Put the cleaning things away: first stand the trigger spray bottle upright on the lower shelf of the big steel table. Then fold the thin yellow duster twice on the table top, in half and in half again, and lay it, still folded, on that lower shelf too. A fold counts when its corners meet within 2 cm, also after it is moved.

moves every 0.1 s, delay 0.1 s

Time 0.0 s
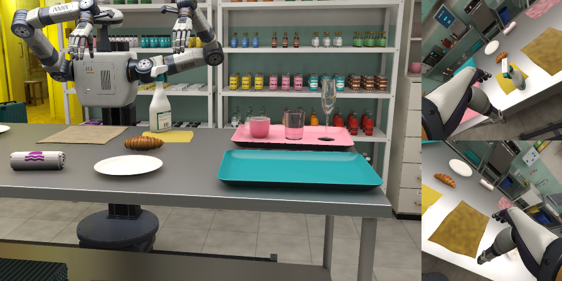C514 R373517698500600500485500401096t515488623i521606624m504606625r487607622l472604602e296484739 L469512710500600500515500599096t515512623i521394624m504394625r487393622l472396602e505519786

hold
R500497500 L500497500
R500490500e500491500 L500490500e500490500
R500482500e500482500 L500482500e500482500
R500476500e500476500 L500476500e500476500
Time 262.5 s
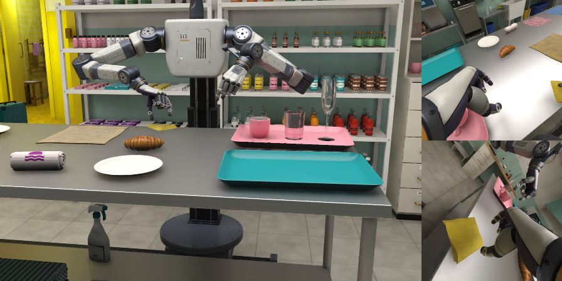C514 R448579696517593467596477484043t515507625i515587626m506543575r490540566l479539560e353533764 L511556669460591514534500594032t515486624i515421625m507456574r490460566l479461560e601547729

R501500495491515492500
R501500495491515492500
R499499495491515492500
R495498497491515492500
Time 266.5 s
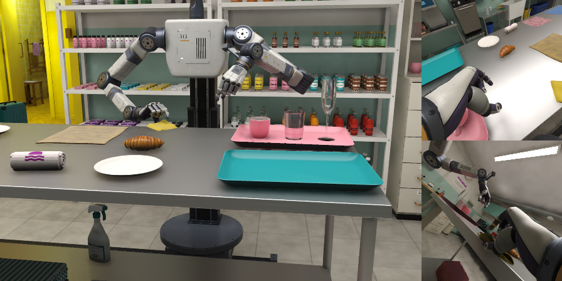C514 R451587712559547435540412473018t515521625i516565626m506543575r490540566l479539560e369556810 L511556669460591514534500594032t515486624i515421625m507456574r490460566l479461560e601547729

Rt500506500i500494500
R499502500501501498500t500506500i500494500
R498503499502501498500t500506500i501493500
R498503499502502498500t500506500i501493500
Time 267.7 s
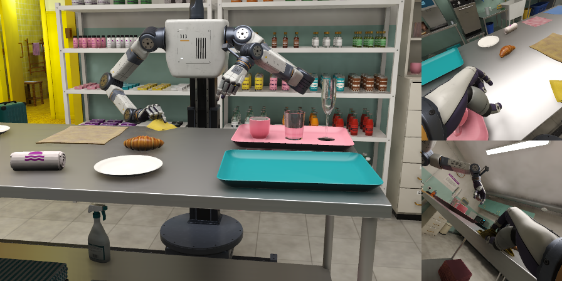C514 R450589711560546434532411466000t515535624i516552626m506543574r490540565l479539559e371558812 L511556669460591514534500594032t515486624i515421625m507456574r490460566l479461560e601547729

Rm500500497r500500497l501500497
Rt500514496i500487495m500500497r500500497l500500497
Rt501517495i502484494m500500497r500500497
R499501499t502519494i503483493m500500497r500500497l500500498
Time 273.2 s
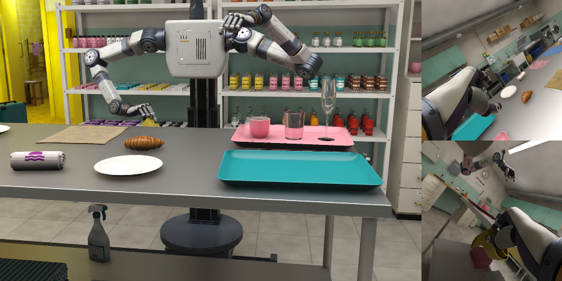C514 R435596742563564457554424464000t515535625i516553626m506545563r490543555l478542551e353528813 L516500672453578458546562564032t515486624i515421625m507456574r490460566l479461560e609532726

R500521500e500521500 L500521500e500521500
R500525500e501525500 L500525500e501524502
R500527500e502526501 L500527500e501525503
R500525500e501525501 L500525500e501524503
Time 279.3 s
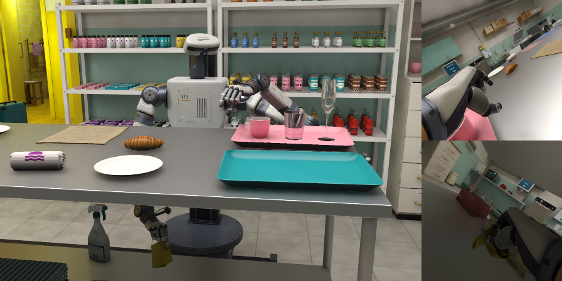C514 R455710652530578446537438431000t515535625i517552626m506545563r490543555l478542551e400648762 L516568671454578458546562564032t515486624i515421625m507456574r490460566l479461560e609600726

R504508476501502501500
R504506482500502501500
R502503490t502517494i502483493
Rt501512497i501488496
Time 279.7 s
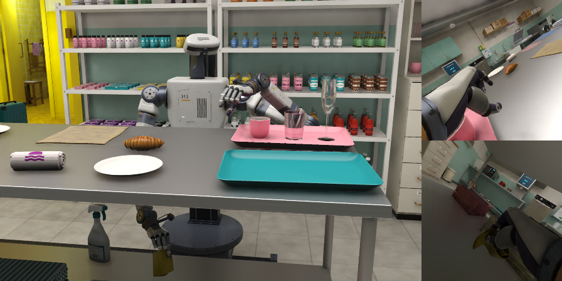C514 R457713642528579445536439430000t515535625i518552626m506545563r490543555l478542551e410647751 L516568671454578458546562564032t515486624i515421625m507456574r490460566l479461560e609600726

hold
hold
Ri502488495
Rt502514496
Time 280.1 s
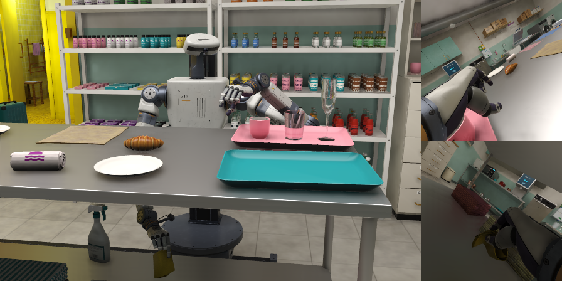C514 R457713642528579445536439430000t514534625i517551625m506545563r490543555l478542551e411647750 L516568671453578458546562564032t515486624i515421625m507456574r490460566l479461560e609600726

hold
Rt502515496i502488496
hold
hold
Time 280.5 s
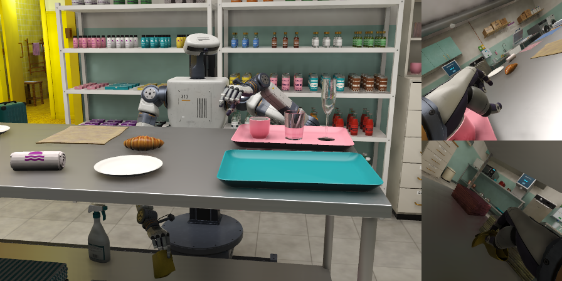C514 R457713642528579445536439429000t514534625i517551625m506545563r490543555l478542551e411647750 L516568671453578458546562564032t515486624i515421625m507456574r490460566l479461560e609600726

hold
hold
R501505504
R502510508
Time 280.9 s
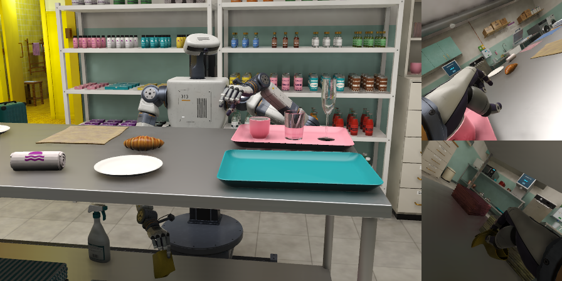C514 R457713642528579445536439430000t514535625i517552626m506545563r490543555l478542551e411647750 L516568671453578458546562564032t515486624i515421625m507456574r490460566l479461560e609600726

R502515512
R502518514
R503520516500501499500
R504521518
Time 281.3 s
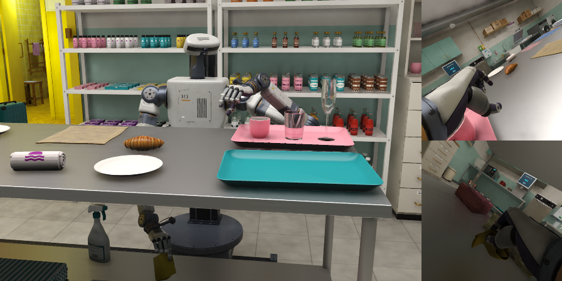C514 R457719647528579445536439429000t514535625i517552626m506545563r490543555l478542551e413649752 L516568671453578458546562564032t515486624i515421625m507456574r490460566l479461560e609600726

R505521521
R504519522
R505518523
R505517523
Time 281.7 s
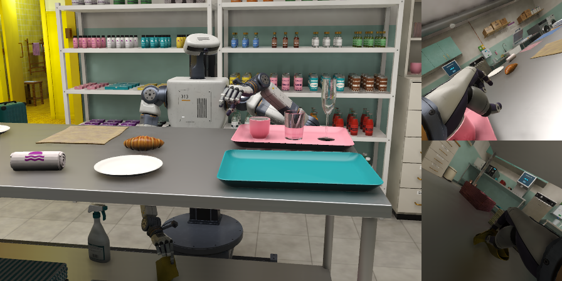C514 R459727656528579445534438429000t514535625i517552626m506545563r490543555l478542551e417651756 L516568671453578458546562564032t515486624i515421625m507456574r490460566l479461560e609600726

R505516523
R505515524
R505513525
R505511525
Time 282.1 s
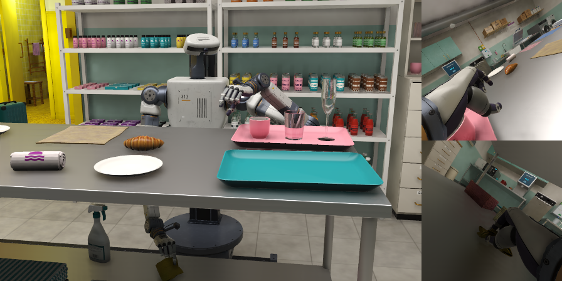C514 R461734666528579445535438429000t514535625i517552626m506545563r490543555l478542551e420653761 L516568671453578458546562564032t515486624i515421625m507456574r490460566l479461560e609600726

R505508522
R504507518
R503505515
R502503510
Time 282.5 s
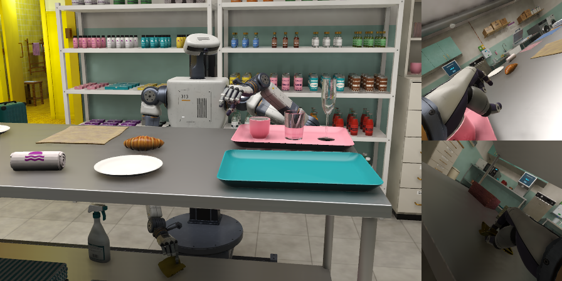C514 R462737674528579445534438429000t514535625i517552626m506545563r490543555l478542551e421655768 L516568671453578458546562564032t515486624i515421625m507456574r490460566l479461560e609600726

R501502506
R500501502
hold
hold
R498499503
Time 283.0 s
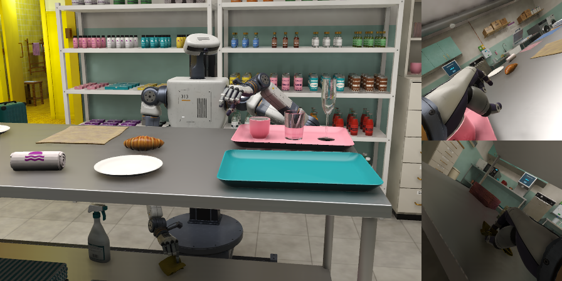C514 R463738677528579445534438429000t514534625i517552626m506545563r490543555l478542551e421655770 L516568671453578458546562564032t515486624i515421625m507456574r490460566l479461560e609600726

R497498506t501508497i501494498m500500502r500499502l500499501
R497498508t501496499i499510501m500500506r500499504l501499503
R497497508t501486499i498522501m500499510r500497507l501497506
R497497507t501485499i499523499m500498508r500498505l500498505
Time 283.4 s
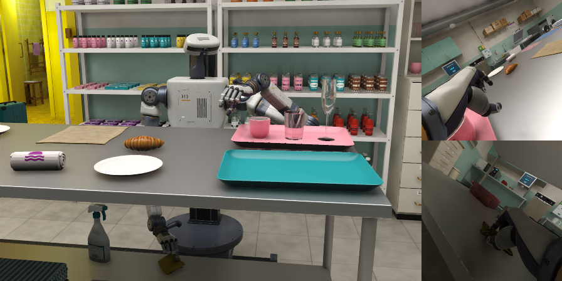C514 R461737679528579445535439429002t515533625i516556626m506544567r490542558l478541553e419655773 L516568672453578458546562564032t515486624i515421625m507456574r490460566l479461560e609600726

R496497508i499515499m500499504r500499503l500499503
R496497507t500495500i500505499m500500502r500500502l500500502
R497497508r500500502
R497497508r500500502l501500502
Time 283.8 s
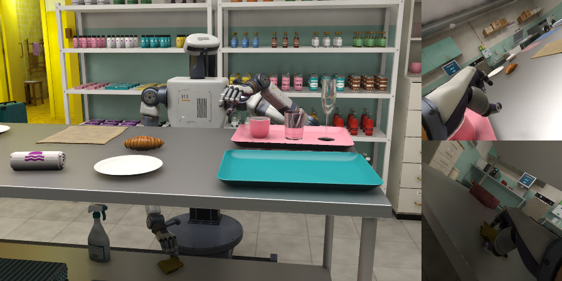C514 R460736682528579445535439429025t515519624i515575625m506543573r490540563l478539557e416655777 L516568671453578458546562564032t515486624i515421625m507456574r490460566l479461560e609600726

R496497507r500500502
R498498504r500500502l500500502
Rl500500501
hold
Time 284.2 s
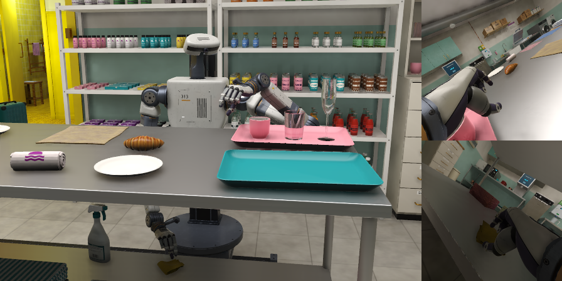C514 R459735684528579445535439429025t515519624i515575625m506543574r490540566l479539560e414655781 L516568671453578458546562564032t515486624i515421625m507456574r490460566l479461560e609600726

hold
R498494506t500488500i500512500
R495487512t500486500i500515500
R492479517501500501500t500488500
R491472518502500501500
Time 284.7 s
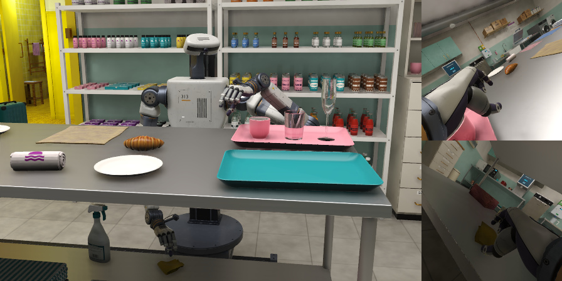C514 R457731687528579445535439429042t515508625i515587626m506543574r490540566l479539560e412655785 L516568671453578458546562564032t515486624i515421625m507456574r490460566l479461560e609600726

R490467520503500502500i500501500
R491464521504500502500
R491463521505499502500
R491465520504499502500
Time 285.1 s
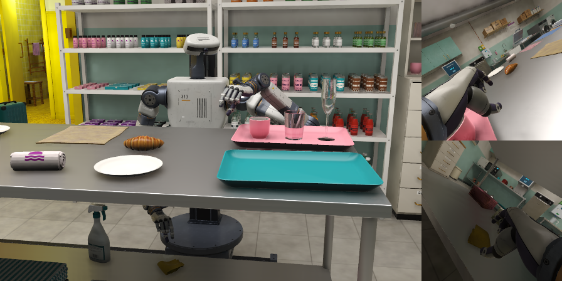C514 R453718696525583450536444426047t515504625i515589626m506543574r490540566l479539560e402651799 L516568671453578458546562564032t515486624i515421625m507456574r490460566l479461560e609600726

R492469517503500502500
R495474514503500502500
R496479511503500501500
R496485508502500501500
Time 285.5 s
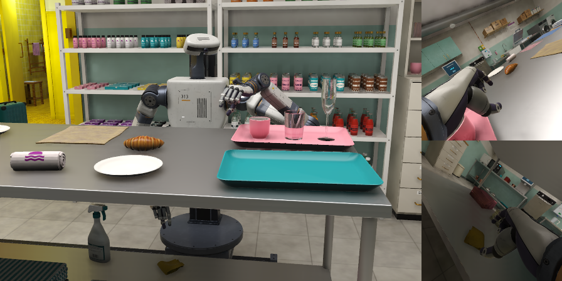C514 R450706703522586454539449423047t515504625i515589626m506543574r490540566l479539560e394645809 L516568672453578458546562564032t515486624i515421625m507456574r490460566l479461560e609600726

R498492505
hold
hold
hold
hold
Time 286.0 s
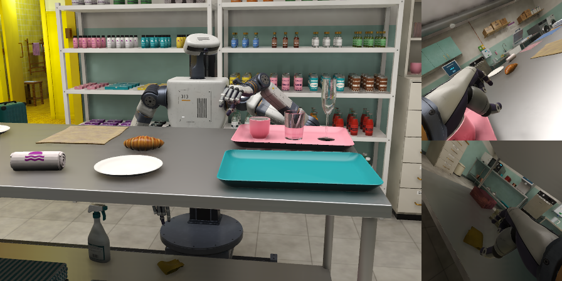C514 R449703704522587455539450423047t515504625i515589626m506543574r490540566l479539560e392643811 L516568671453578458546562564032t515486624i515421625m507456574r490460566l479461560e609600726

hold
Re495499497
hold
hold
R499500500e495498497
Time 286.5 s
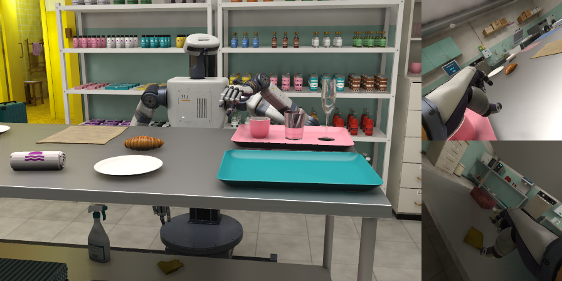C514 R449703704522587455539450423047t515504625i515589626m506543574r490540566l479539560e390643811 L516568671453578458546562564032t515486624i515421625m507456574r490460566l479461560e609600726

Re494498496
hold
Re495499496
hold
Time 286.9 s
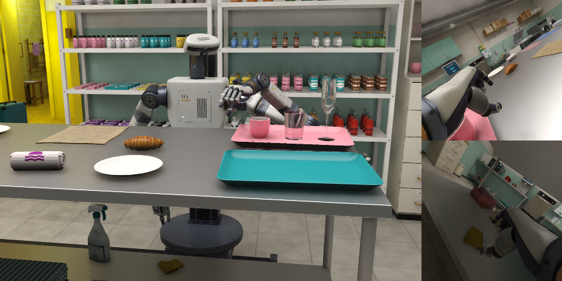C514 R449703704522587455539450423047t515504625i515589626m506543574r490540566l479539560e389642810 L516568671453578458546562564032t515486624i515421625m507456574r490460566l479461560e609600726

Re493498495
hold
Re491497493
Re489496491
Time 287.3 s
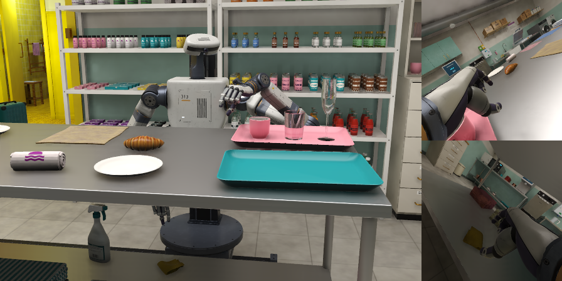C514 R449703704522587455539450423047t515504625i515589626m506543574r490540566l479539560e387642808 L516568671453578458546562564032t515486624i515421625m507456574r490460566l479461560e609600726

Re487495489
Re486495487
Re484493484
Re482492481
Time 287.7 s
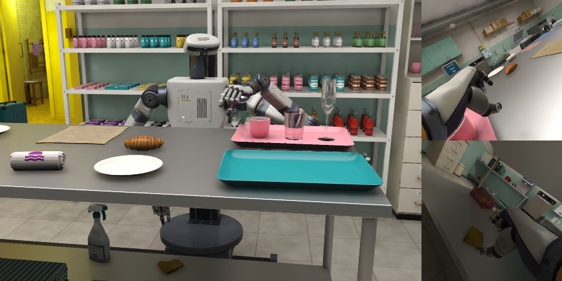C514 R449703704522587455539450423047t515504625i515589626m506543574r490540566l479539560e382640804 L516568671453578458546562564032t515486624i515421625m507456574r490460566l479461560e609600726

Re481491478
Re480490475
Re481489473
Re483488472
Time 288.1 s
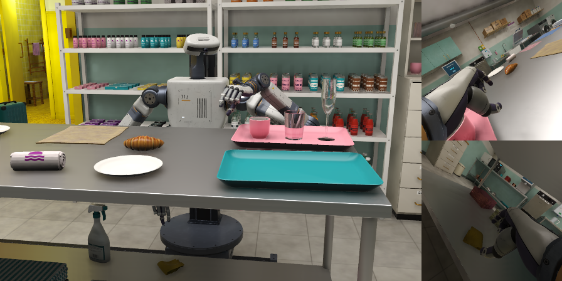C514 R449703704522586455539450423047t515504625i515589626m506543574r490540566l479539560e374636795 L516568671453578458546562564032t515486624i515421625m507456574r490460566l479461560e609600726

Re485488472
R500500500e487488471
Re488489471
R500501498501501500500t500507500i500492500e492491474
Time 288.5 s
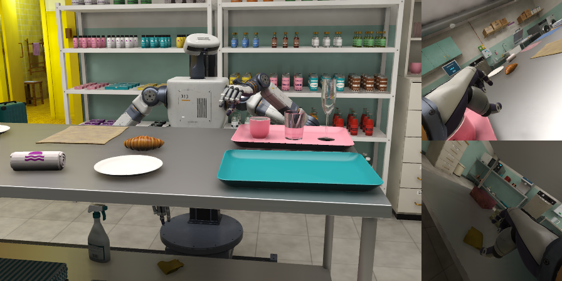C514 R449703704522586455539450423047t515504625i515589626m506543574r490540566l479539560e368631783 L516568671453578458546562564032t515486624i515421625m507456574r490460566l479461560e609600726

R502505495501504500500t500511500i500489500e501500483
R504509491502508500500t500511500i500489500e511510491
R506513487503512500500t500509500i500495500e518517493
R507515484503515500500t500502500i500495500e523520493
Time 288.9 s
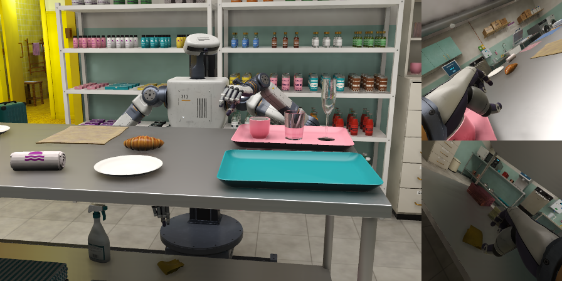C514 R450705702519587455533451419030t515515625i515578626m506543574r490540566l479539560e368631775 L516568672453578458546562564032t515486624i515421625m507456574r490460566l479461560e609600726

R507518482503517500500t500502500e528523492
R507519481504518500500e531523491
R508519481504519500500t500507499i500492499m500500499r500500499l500500499
R508519481504519500500t500502500i500499500m500500501r499500500l501500500
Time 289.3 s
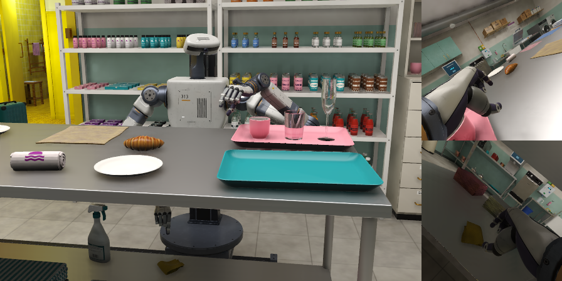C514 R452713694508590456512456411026t515518625i515574626m506543574r490540566l479539560e379640772 L516568671453578458546562564032t515486624i515421625m507456574r490460566l479461560e609600726

R508519481504518500500i500501500
R507519481504518501500m500500501r500500501
R508518481504518501500i500502500
R508517482504518500500
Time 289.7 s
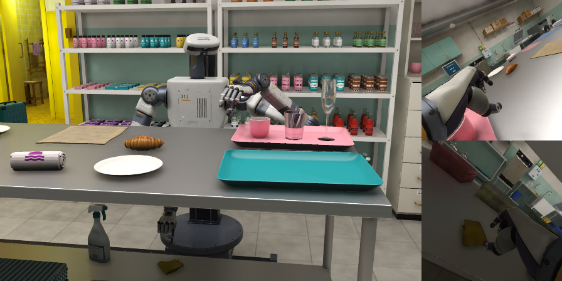C514 R455721687496592461488461409023t515520625i515574625m506543575r490540566l479539560e395648769 L516568671453578458546562564032t515486624i515421625m507456574r490460566l479461560e609600726

R506515484503515500500e534508484
R505513487503512500500
R504510489502509500500
R503506492502507500500e516500488
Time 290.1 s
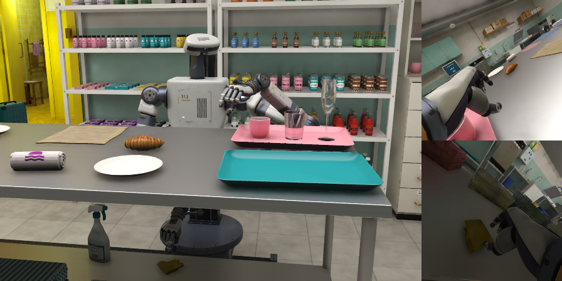C514 R458727681489594467470465411024t515520625i515574625m506543575r490540566l479539560e410652764 L516568671453578458546562564032t515486624i515421625m507456574r490460566l479461560e609600726

Re507499491
hold
R500501501500500500500
hold
hold
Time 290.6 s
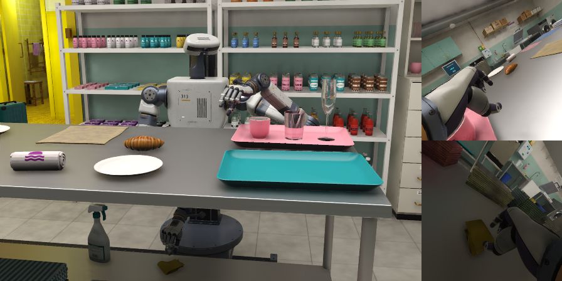C514 R458728679488594468465466413024t515520625i515574625m506543575r490540566l479539560e414652761 L516568671453578458546562564032t515486624i515421625m507456574r490460566l479461560e609600726

R502501502498501501500
R503501506496502503500
R505501510493504504500
R506501512491505505500
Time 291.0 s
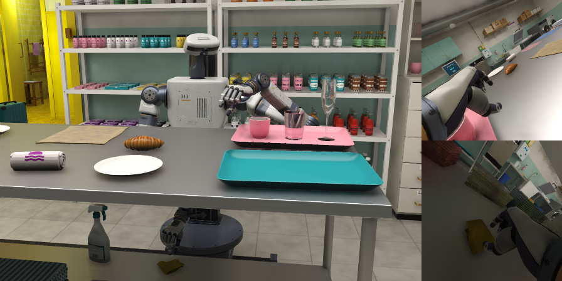C514 R459729680486593466465463414024t515520625i515574625m506543575r490540566l479539560e416652762 L516568671453578458546562564032t515486624i515421625m507456574r490460566l479461560e609600726

R508501514489506506500
R509502515488506507500
R509502515488507507500
R509502515488507507500e533500498
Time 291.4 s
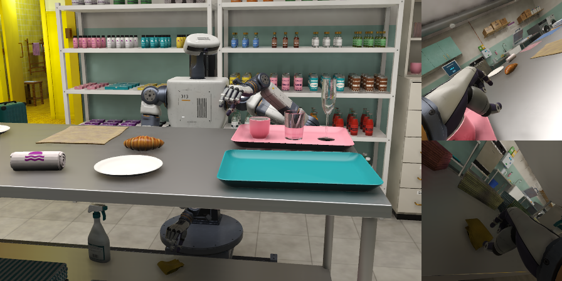C514 R461729686476585454462448424024t515520625i515575625m506543575r490540566l479539560e424654765 L516568671453578458546562564032t515486624i515421625m507456574r490460566l479461560e609600726

R508502514489506506500e531498494
R507501511491505506500e530497494
R504500507494503504500e522497497
R502500504
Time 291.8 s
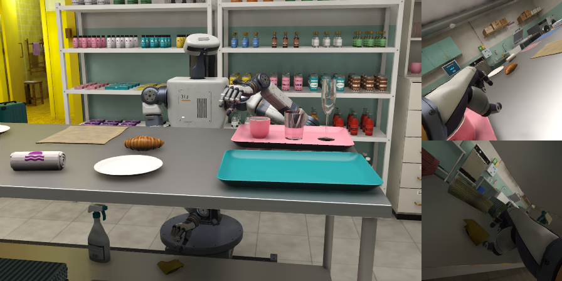C514 R464729691465575444461433436024t515520625i515575625m506543575r490540566l479539560e438654764 L516568671453578458546562564032t515486624i515421625m507456574r490460566l479461560e609600726

hold
hold
hold
R498494503t500492500i500507500
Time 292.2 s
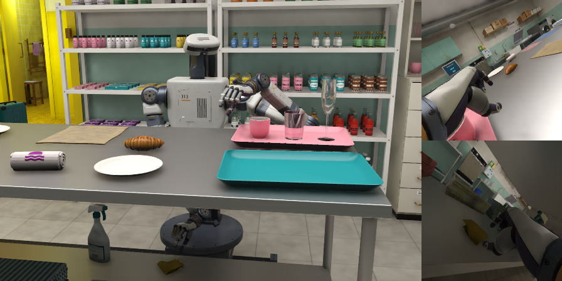C514 R464729692463573442461431438024t515520625i515575625m506543575r490540566l479539560e440653764 L516568671453578458546562564032t515486624i515421625m507456574r490460566l479461560e609600726

R495487506500498500500t500484500i500516500
R492480509499496500500
R490476511499495501500
R489473513499495501500
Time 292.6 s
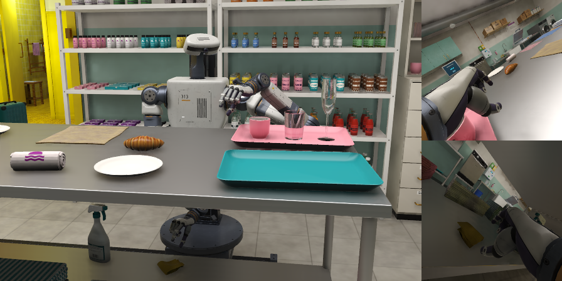C514 R462723694465573441463431437046t515506625i515589626m506543575r490540566l479539560e431655766 L516568671453578458546562564032t515486624i515421625m507456574r490460566l479461560e609600726

R489470513499495501500
R489470513499495500500t500499500
R489471513499495500500
R490475512499495501500e469493505
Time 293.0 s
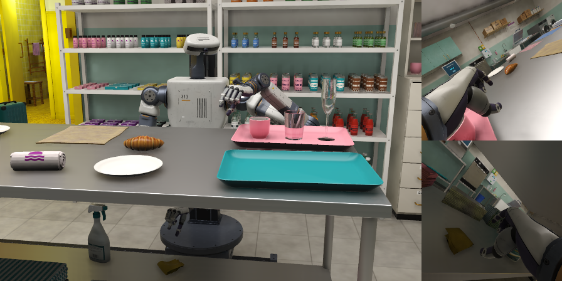C514 R457711700469572438468431435048t515503625i515590625m506543575r490540566l479539560e414654771 L516568671453578458546562564032t515486624i515421625m507456574r490460566l479461560e609600726

R491479510499496501500
R493484506499497500500
R496488505499498500500
R498494503
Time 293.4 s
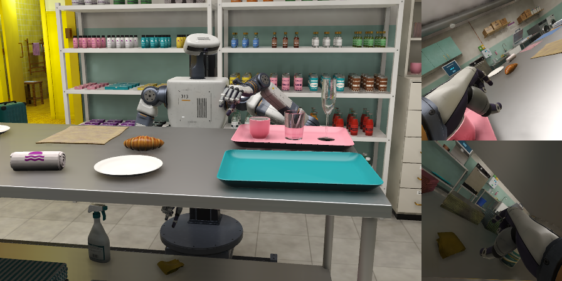C514 R454702703472571435472430435049t515503625i515590625m506543575r490540566l479539560e402652773 L516568671453578458546562564032t515486624i515421625m507456574r490460566l479461560e609600726

R499498501
hold
hold
hold
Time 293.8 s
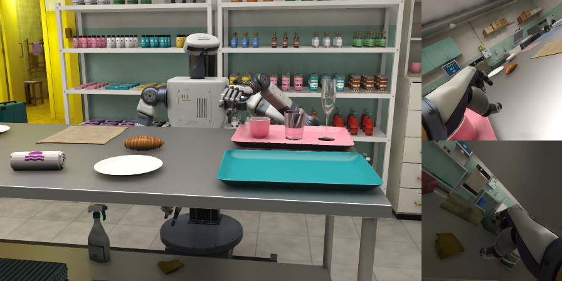C514 R454701704472571435473429435049t515503625i515590625m506543575r490540566l479539560e401651773 L516568671453578458546562564032t515486624i515421625m507456574r490460566l479461560e609600726

hold
hold
hold
hold
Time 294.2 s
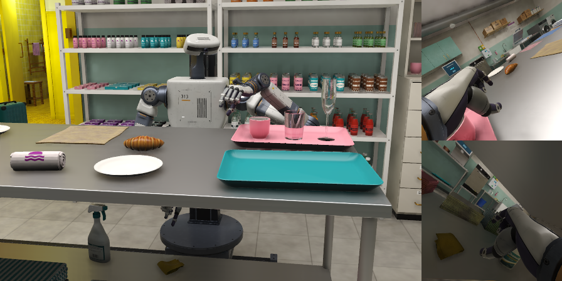C514 R454701703472571435472429435049t515503625i515590625m506543575r490540566l479539560e401651773 L516568671453578458546562564032t515486624i515421625m507456574r490460566l479461560e609600726

done
